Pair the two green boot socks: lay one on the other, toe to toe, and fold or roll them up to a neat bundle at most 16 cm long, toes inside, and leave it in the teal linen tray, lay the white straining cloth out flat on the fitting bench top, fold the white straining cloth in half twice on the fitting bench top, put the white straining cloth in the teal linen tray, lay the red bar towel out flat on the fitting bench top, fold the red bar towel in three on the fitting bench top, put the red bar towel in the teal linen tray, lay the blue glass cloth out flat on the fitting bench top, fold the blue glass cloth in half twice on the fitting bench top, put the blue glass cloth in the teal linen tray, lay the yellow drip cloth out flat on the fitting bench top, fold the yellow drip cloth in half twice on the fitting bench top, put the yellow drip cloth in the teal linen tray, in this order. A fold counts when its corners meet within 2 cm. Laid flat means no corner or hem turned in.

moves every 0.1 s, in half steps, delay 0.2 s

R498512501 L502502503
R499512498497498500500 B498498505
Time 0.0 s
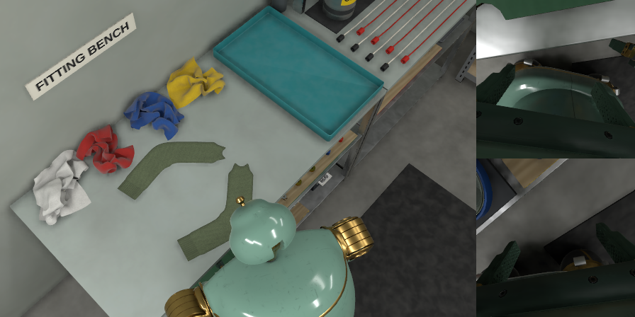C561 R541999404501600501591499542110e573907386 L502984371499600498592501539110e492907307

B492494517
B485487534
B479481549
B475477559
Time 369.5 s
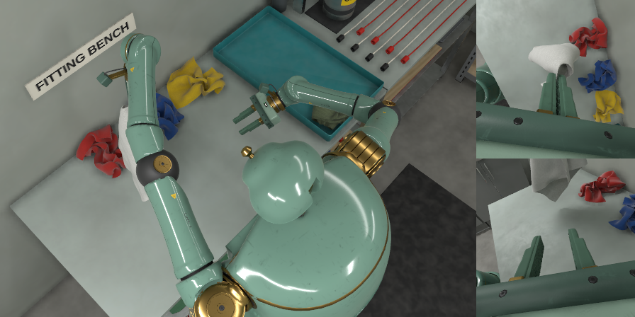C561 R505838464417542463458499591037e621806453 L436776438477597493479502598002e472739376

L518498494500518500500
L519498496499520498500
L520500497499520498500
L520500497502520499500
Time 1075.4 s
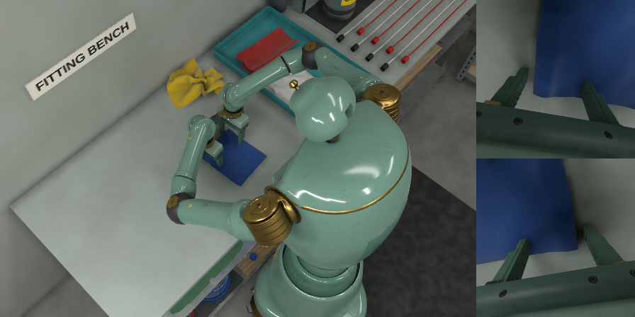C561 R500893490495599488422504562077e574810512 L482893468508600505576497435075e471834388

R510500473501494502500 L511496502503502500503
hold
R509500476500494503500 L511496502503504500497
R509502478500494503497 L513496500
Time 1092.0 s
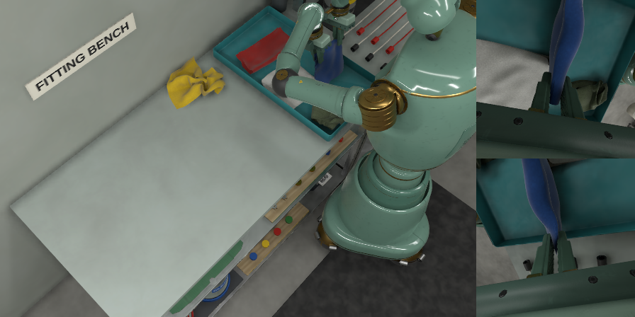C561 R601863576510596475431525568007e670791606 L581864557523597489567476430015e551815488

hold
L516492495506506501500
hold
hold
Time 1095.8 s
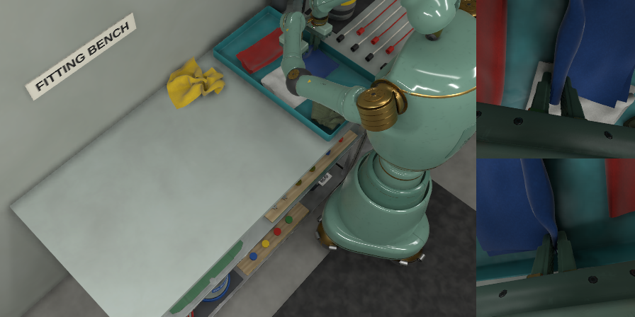C561 R584890594499599486429509570007e659808599 L563888575511599500569492428015e563824496

hold
hold
L552462509
L552460509
hold
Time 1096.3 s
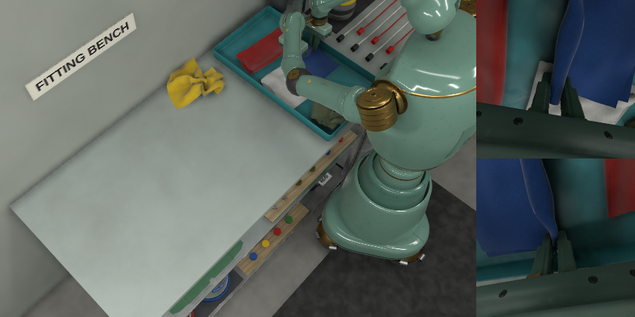C561 R584890594499599486429509570007e659808599 L562888574511599500569492428015e563824496

hold
hold
R505492454500486503505 L550462513514514499500
R502492453501486504517 L548462514516514501510
R499492456499486506500e456516471 L545462516517512502500
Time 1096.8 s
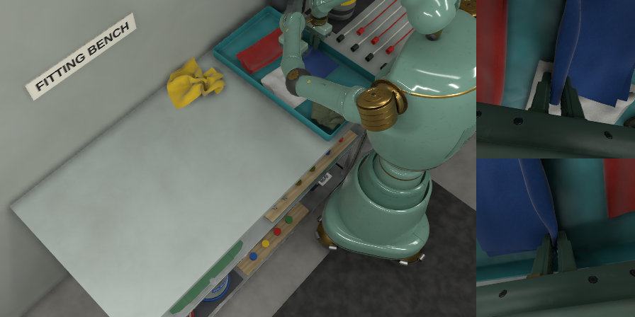C561 R584890594499599486429509570007e659808599 L562888574511599501569493428015e562824496

R496492458500486507516 L544464519517512502516
R497492462502486506500 L544464519517514502500
R498494464502488506513 L546462521515514504512
R497492462502488506500 L544462522515514504500
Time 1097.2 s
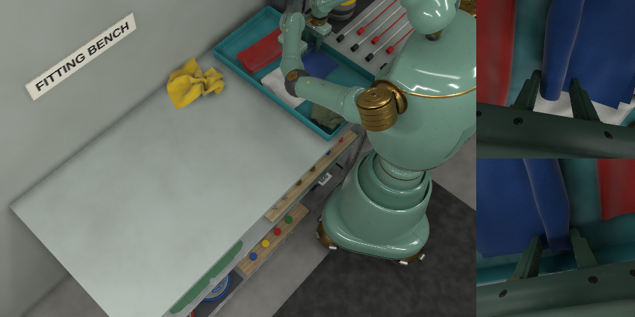C561 R582889595495599489428504570040e659807600 L561887576509600504569497428041e562824495

R497492462501488504509 L544462522517514502510
R498492461501488504500 L546462521517512502500
R499492458499486506505 L546464521514512502505
R500494457 L548464521513514500500
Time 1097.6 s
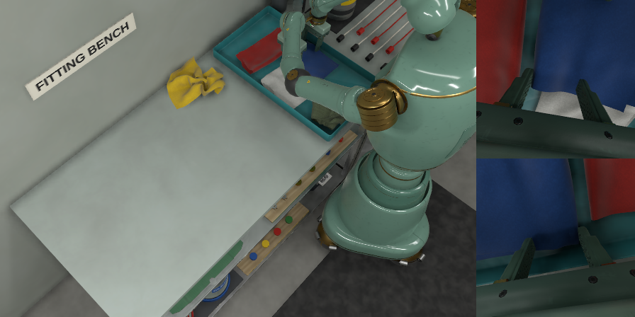C561 R580889597492599492429500570062e659807600 L559887578506600508569501428063e562824495

R500496457 L552462519513514500500
R502494453498488501500
hold
R505494451
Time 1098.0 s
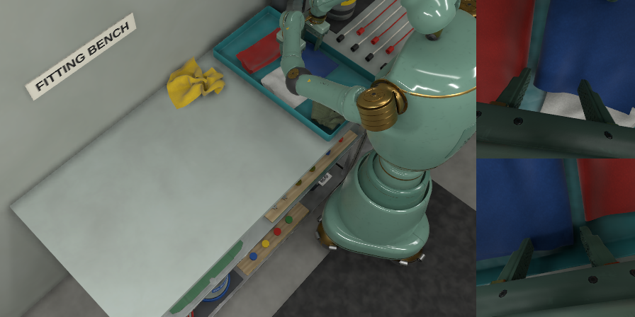C561 R579889598490599493428498570067e659807600 L558887579504600508569503428068e562823496

hold
R504494449 L555460513
R504484449 L555454513
R501474449 L555444513
R503462448496486498500 L554434512e522468536
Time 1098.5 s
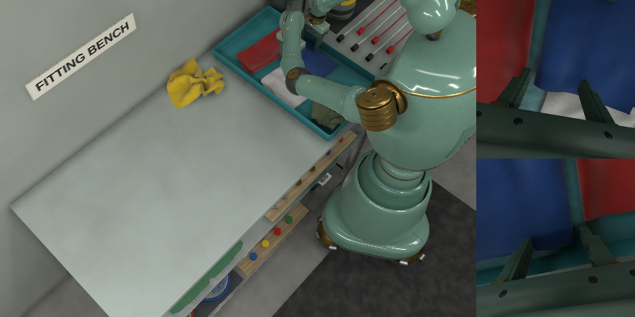C561 R579889598490599494429497570067e659807600 L558887579504600508570503428068e562823496

R506452448 L554428509
R506448448494486499500 L555426506509514498500
R507450447496486498500 L558428504
R512452446496486495500 L557430502508514497500
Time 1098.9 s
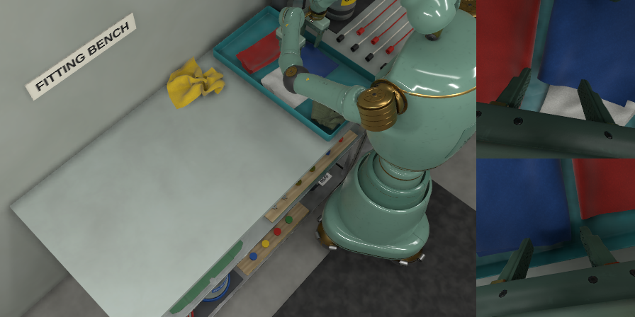C561 R578882598491599493429498570067e659803600 L557881579504600509570504428068e560820496

R516452445 L555434496506514498500
R524454442496486495500 L556438485504514499500
R528456441498488494500 L558440477504512499500
R536460438 L558442467504510499500
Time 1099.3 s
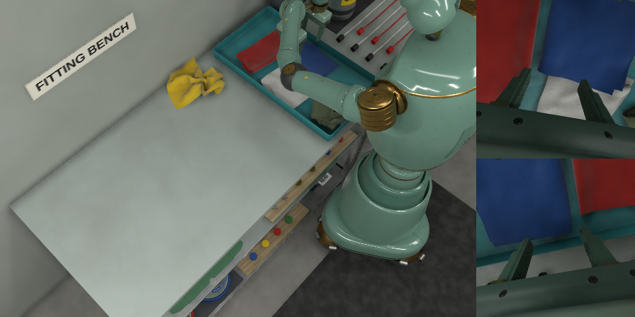C561 R579872596493599492429500570067e660798602 L558873578505600507570501428068e558817495

R542462436499490496500 L557448459502510499500
R547466437498490494500e480490490 L558454454500510500500
R549470438498492494500 L558460451500508500500
R547474440498492494500 L554466449500508497500
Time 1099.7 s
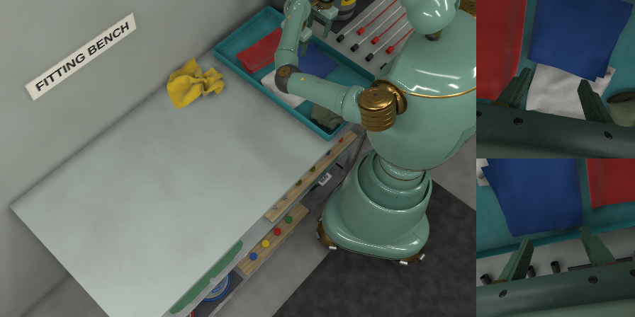C561 R584863591495600492429502570067e664792604 L561865571506600505571499430068e552814491

R543480445498494494500 L548472451499508498500
R536488455499494496500 L543476460500506500500
R530494463499494496500 L536482468500506500500
R520496473 L527490480
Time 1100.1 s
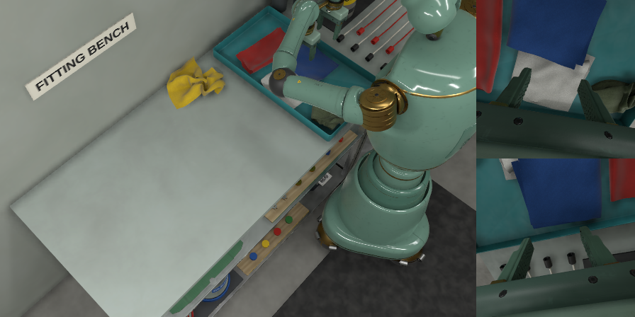C561 R592857583498600491428505569067e667786605 L568860561507600502571497430068e548811485

R511498482 L517492490
L512494496502504499500e520520523
hold
hold
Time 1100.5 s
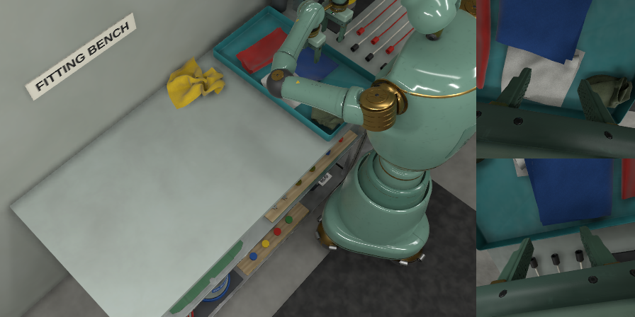C561 R595856580500600491427506569067e668785605 L571858557507600501571496429068e546810483

hold
hold
L513496498
L513498498
hold
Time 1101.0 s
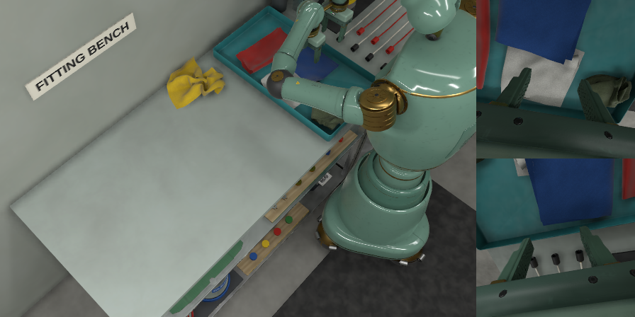C561 R596856580500600491427507568067e668785605 L571858557507600501570496429068e546811483

hold
hold
R508506487501498502497 L515502494501502502497
R508514484500498503500 L522512489
R508524484498498504497 L528520484500502500500
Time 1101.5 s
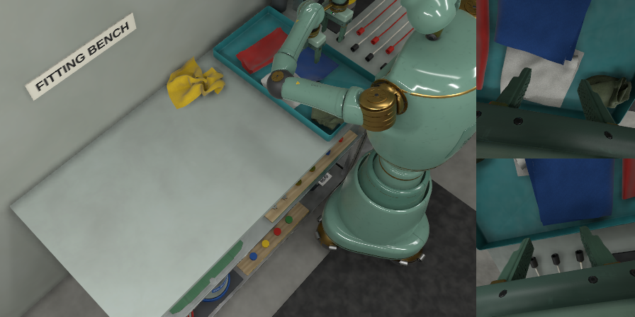C561 R596856580500600491427507568067e668785605 L571858557507600501570496429068e546811483

R507530482498498507500 L534526482500502500497
R508538481499500508497 L536530481500502500500
R511542484499500508500 L534532482499500498497
R511542484497500510497 L530538483
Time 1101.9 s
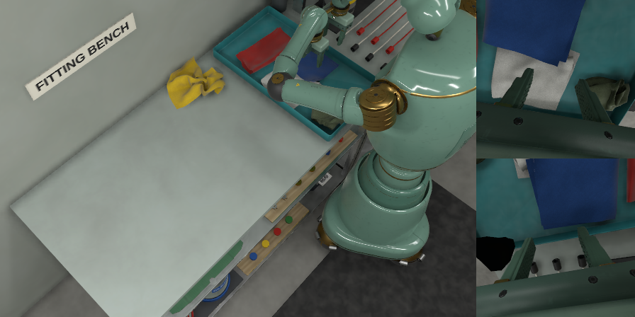C561 R596861578497599489427505568061e670788606 L575863554507600501570495429062e547814482

R509544486497500510500 L526540485500500500497
R506546488499500508497 L525540486500500500500
R506548491499502508500 L524538489499500498497
R506550491499502506497 L520538490
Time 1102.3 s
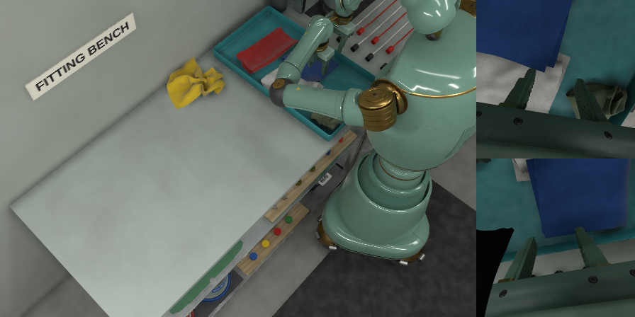C561 R597870575490599487427501568055e673795607 L581871551508600500570494429056e548820481

R505550494 L517536492500500500497
R502544493500500500497 L514532495
R502538493 L509528496501500502497
R504530495502500499497 L508520497e524526515
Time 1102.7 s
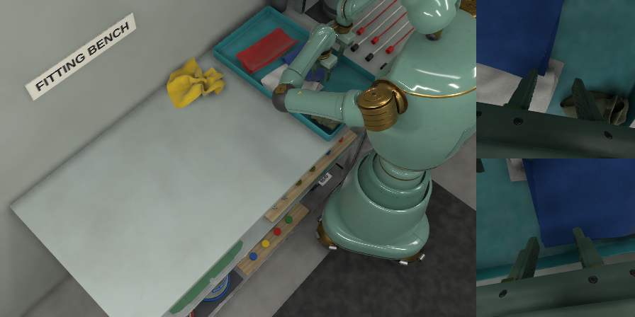C561 R598880574486598486428499569049e675803606 L585880549509600499570493429050e551826480

R504522495 L508514497500500500497
R502512496500498500497 L506506498
L504500499501500502497
R505500496503500500497
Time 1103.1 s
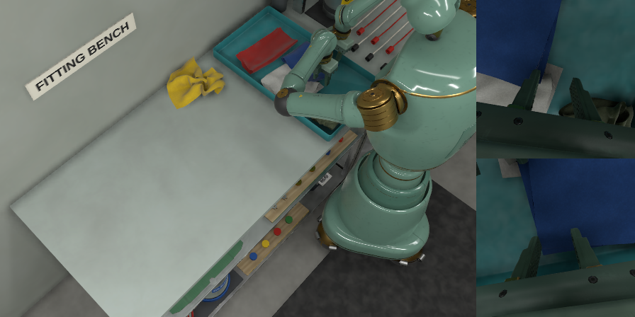C561 R598887574486598486428500569043e674807605 L587885549509600499570493429044e553830480

R505500496 L503498498498500501497
R503502498502500499497
L502500499500500500497
R504502495500500500497
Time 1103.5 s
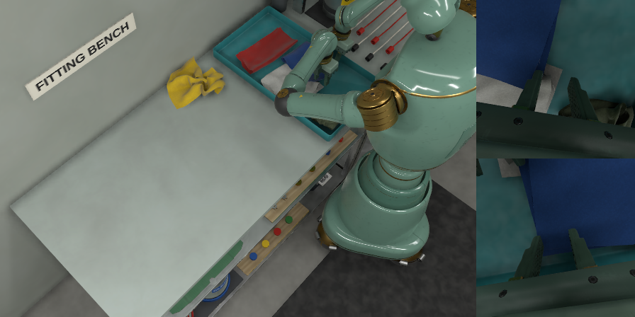C561 R598887574486598486427499569037e674807605 L587885549509600499570493429038e553830480

L502500496501500502497
R505500496502500499497 L503498498
hold
R503502498502500499497
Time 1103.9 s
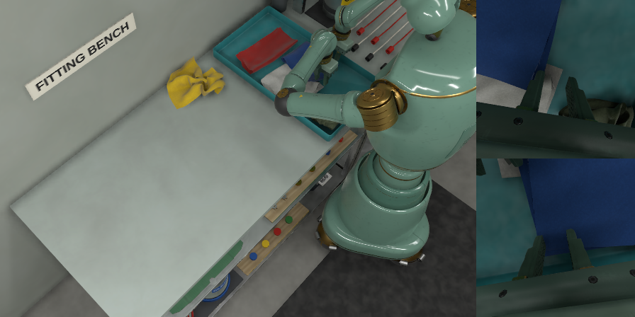C561 R598887574486598486427499569031e674807605 L587885549509600499570493429032e553830480

hold
R502502496500500500497
L503500498500500500503
R505500496502500499497
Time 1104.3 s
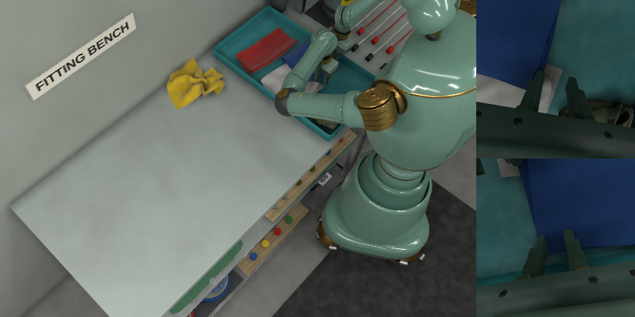C561 R598887574486598486427500569025e674807605 L587885549509600499570493429032e553830480

L503500498500500500497
R503502498502500499497
R503502498 L502498499
R505502496501500502497
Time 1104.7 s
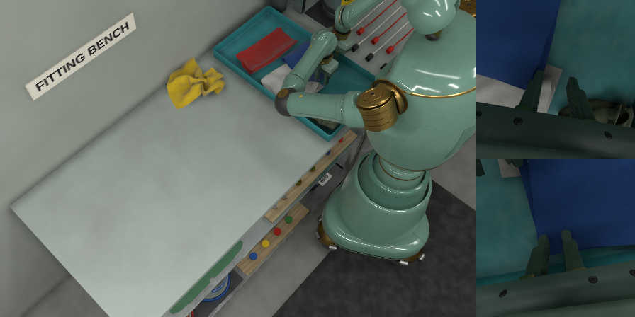C561 R598887574486598486427500569019e674807605 L587885549509600499570493429032e553830480

hold
R505502496502500499497
L502500496501500502503
R502500496502500499497 L502500496500502503500
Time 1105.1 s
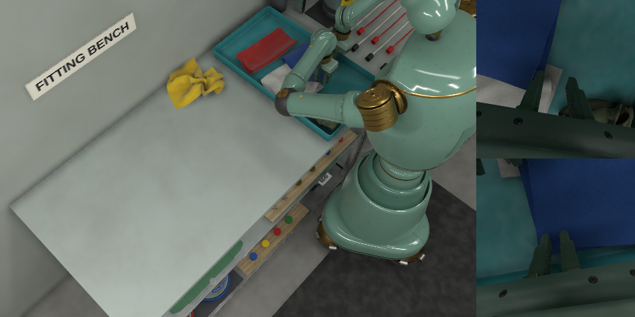C561 R598887574485598486427499569013e674808606 L587885549509600499570493429032e553830480

L504502492497506502497
L503504490494510505500
L502506489493514508500
L501508492495514506500
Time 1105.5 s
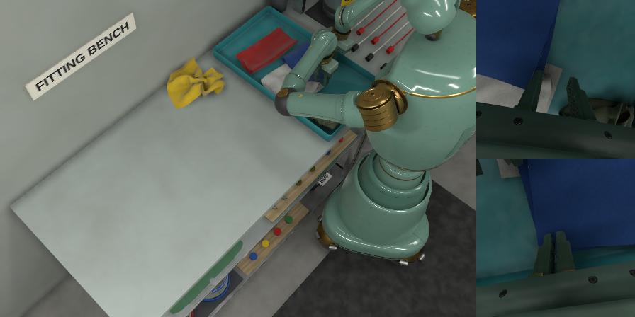C561 R598887574486598486428499569005e674807605 L587885549508600498569493428032e553830480

L504510495498508504500
L502512496
L502510496
L503510498
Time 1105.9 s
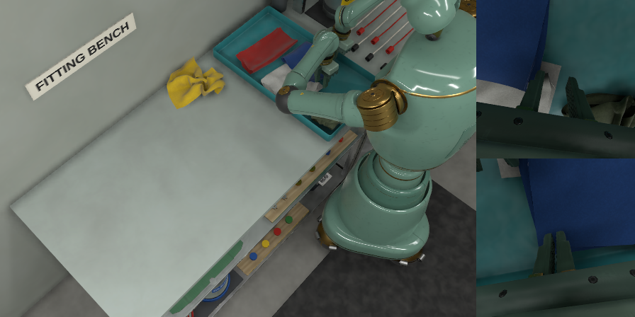C561 R598887574486598486428499569005e674807605 L587887547504600494563492422032e554829482

L503510498
L502510499
L502510499
L503512498
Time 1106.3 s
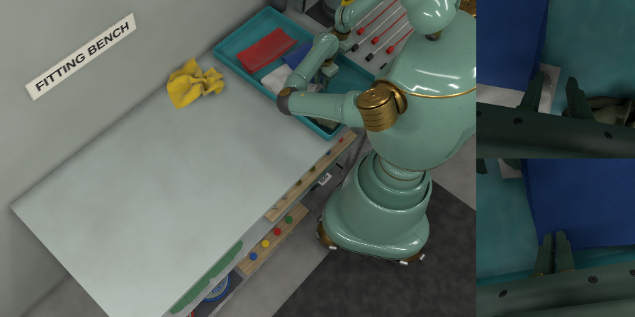C561 R598887574486598486428499569005e674807605 L587889547504600494563493422032e555831481

L503510498
L503508498
L503498498
hold
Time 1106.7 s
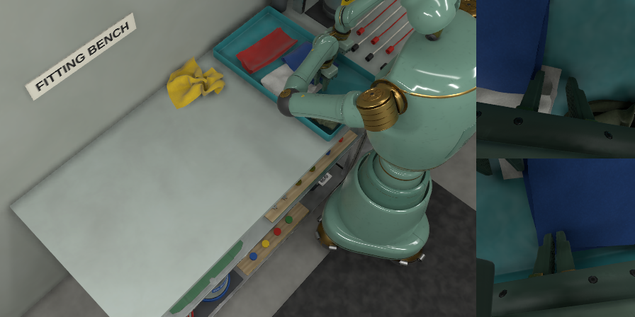C561 R598887574486598486428499569005e674807605 L587891547504600494563493423032e555832481

L503500498
hold
hold
hold
